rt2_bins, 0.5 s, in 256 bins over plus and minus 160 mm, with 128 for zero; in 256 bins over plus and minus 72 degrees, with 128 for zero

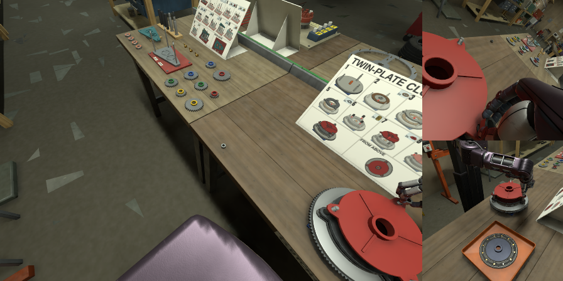R 561 -174 987, -1 0 -100, -14 99 1, 10, tips 13 28 104, 20 49 105, 5 53 105, -8 35 47, -18 35 43. Base. Head 50 55. Camera 98 53 1429, 37 44 -82, 77 -64 0

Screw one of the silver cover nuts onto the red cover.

0 128 128 125 128 128 128 255 128 128 128 128 128 128 128 128 128 128 128 128 128 128 128 128 128 128 128 128
